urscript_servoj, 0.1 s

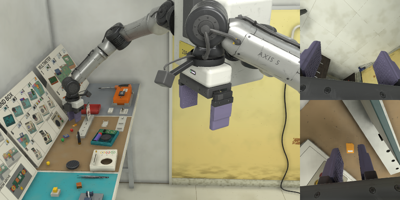R joints 29 68 -67 71 81 -51 147, 385 -595 39, 0 0 -100, -57 82 0, 29. L joints 75 81 -48 119 102 -115 39, 367 441 531, 0 0 -100, 0 -100 0, 94. Torso joints 502. Base. Camera 737 947 847, -40 -81 -42, -89 46 -2
servoj([0.5133, 1.1837, -1.1634, 1.2306, 1.4070, -0.8935, 2.5613]) # right
rq_move(177) # right
servoj([1.3140, 1.4203, -0.8335, 2.0698, 1.7815, -2.0112, 0.6828]) # left
rq_move(0) # left
set_torso([0.502])
set_base([0.000, 0.000, 0.0000])

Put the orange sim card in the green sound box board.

servoj([0.5111, 1.1679, -1.1621, 1.2059, 1.4101, -0.8886, 2.5478]) # right
set_base([0.000, 0.000, -0.0001])
